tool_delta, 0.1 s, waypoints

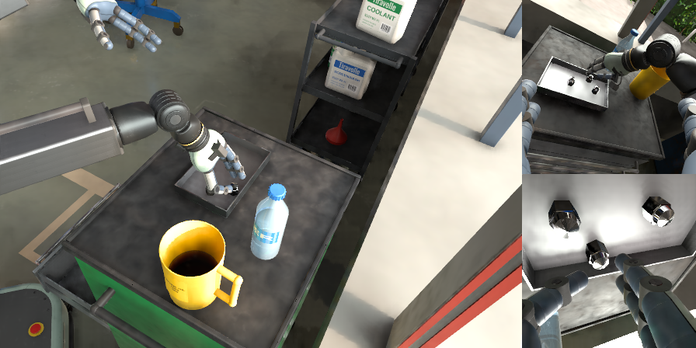R 7 701 595, 51 85 12, 32 -31 90, 25, tips 0 -28 144, 12 14 156, -12 14 156. L -227 494 776, 72 37 -59, -43 -43 -79, 126, tips 0 75 145, 12 -74 147, -12 -74 147. Camera 1720, 8 75 65, 99 -10 0

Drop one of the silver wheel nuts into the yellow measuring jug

R506494514t500500500i500500500m500500500 L500500500500500500500
